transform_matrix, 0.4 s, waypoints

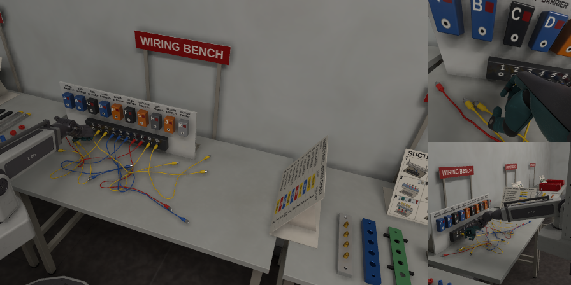R 604 309 55, 2 44 -90, 100 -4 0, 10, tips 17 27 104, 18 68 105, 6 36 87, -8 31 79, -18 32 70. Base. Camera -146 -984 1047, 68 44 -58, 58 -81 6
matrix: 0.033 0.999 0.016 0.604 0.898 -0.037 0.439 0.309 0.439 0.000 -0.899 0.055; gripper: 0.010; thumb: 0.017 0.027 0.104; index: 0.018 0.068 0.105; middle: 0.006 0.036 0.087; ring: -0.008 0.031 0.079; little: -0.018 0.032 0.070
base: 0.000 0.000 0.000

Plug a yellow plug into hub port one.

matrix: 0.022 1.000 0.012 0.611 0.899 -0.025 0.437 0.341 0.437 0.001 -0.899 0.017; gripper: 0.009; middle: 0.006 0.036 0.086; ring: -0.008 0.031 0.078
